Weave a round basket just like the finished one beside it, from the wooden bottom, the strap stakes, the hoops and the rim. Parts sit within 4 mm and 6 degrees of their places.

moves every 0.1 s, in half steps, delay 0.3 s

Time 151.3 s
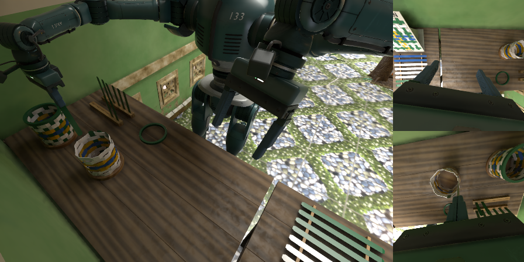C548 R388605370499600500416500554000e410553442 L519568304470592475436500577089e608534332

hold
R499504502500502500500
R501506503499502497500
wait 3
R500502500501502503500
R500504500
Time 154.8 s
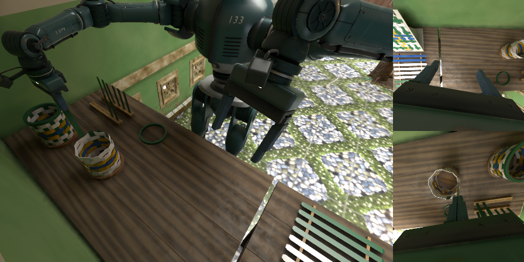C548 R389611371499600500417500555000e410556443 L519572304470592475436500577089e608536332

R500550500e499548502 L500548500e500548500
R500544500e499544502 L500544500e500544500
R500542500e499542502 L500542500e500542500
R500540500e499542502 L500542500e500542500
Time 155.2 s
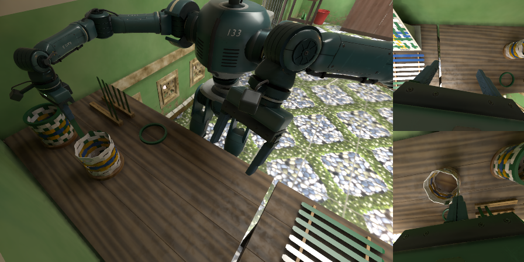C548 R389622371499600500417500555000e410566443 L519583304470592475436500577089e608546332

R500540500e499542502 L500540500e500542500
R500540500e499540502 L500540500e500540500
R500538500e499538502 L500538500e500538500
R500534500e499536502 L500536500e500536500
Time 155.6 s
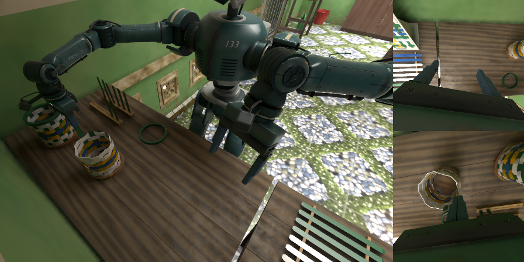C548 R389631371499600500417500555000e410575443 L519592304470592475436500577089e608555332

R500534500e499536502 L500534500e500536500
R500536500e499536502 L500536500e500536500
R500534500e499534502 L500534500e499534502
R500524500e499532502 L500526500e497534501
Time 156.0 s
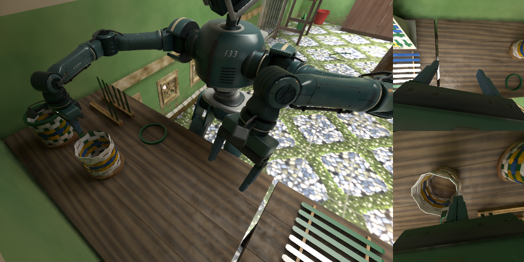C548 R389639371499600500417500555000e410584443 L519600304470592475436500577089e608563332

R500512500
L500502500
hold
hold
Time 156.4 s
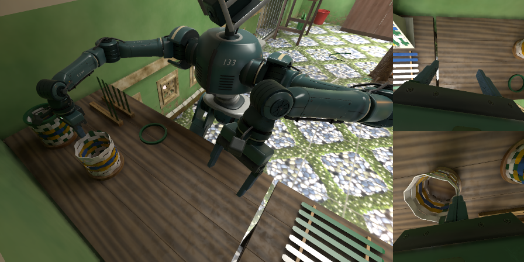C548 R389645371499600500417500555000e410591443 L519606304470592475436500577089e608571332

hold
R500500500500500500515
hold
hold
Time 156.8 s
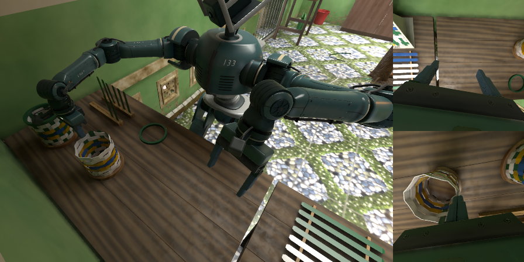C548 R389645371499600500417500555000e410592443 L519606304470592475436500577089e608572332

hold
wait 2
R500480504500498500500
R501462516500494500505
R500464542500472500500
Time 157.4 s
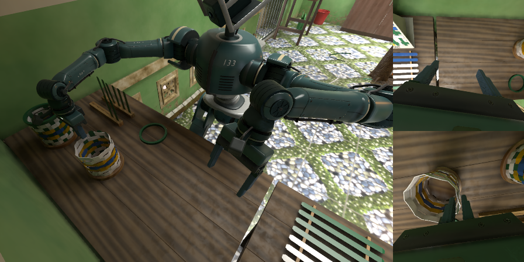C548 R389645371499600500417500555015e410592443 L519606304470592475436500577089e608572332

R501480569500450500500
R501494587500438500500
R504498590500436500500
R503498592501436498500
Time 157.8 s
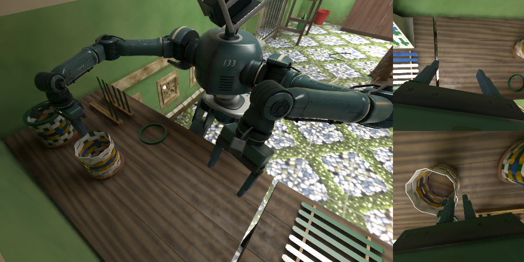C548 R389640375499600500412500548020e409589447 L519606303470592475436500577089e608572332

R503498592501436498500
R501498591501436498500
R501498591503436499500
R501500591502436501500
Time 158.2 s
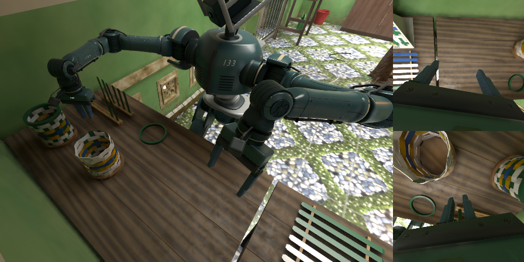C548 R389639394499600499400499503020e406591467 L519606304470592475436500577089e608572332

R501500591500438500504
R502502594501440498500
R502504589503444499500
R501510569503452499500
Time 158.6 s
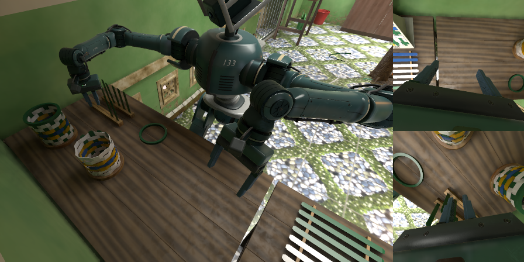C548 R389638413499600499410499457020e409593485 L519606304470592475436500577089e608572332

R500516547500462500500
R500514522500480500500
R501506507500494500503
hold
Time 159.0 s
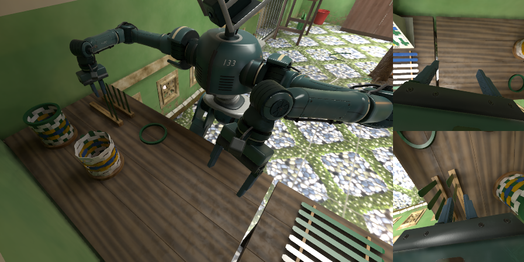C548 R390639431500600500434500425024e415595501 L519606304470592475436500577089e608572332

R500500500501500498496
hold
hold
hold
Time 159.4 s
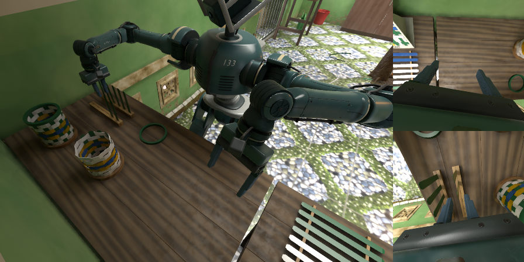C548 R390641434500600499441499419027e416596504 L519606304470592475436500577089e608572332

R498510499
R498520499
R499524497
R501520498
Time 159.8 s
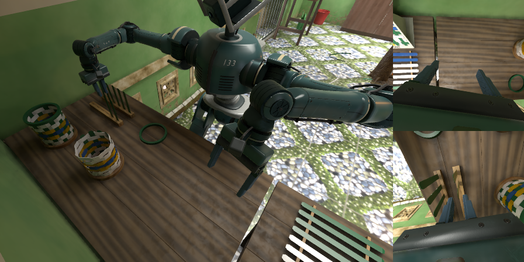C548 R390641434501600500441500419022e416596504 L519606304470592475436500577089e608572332

R500512500
hold
R500500500
R500500500499500502478
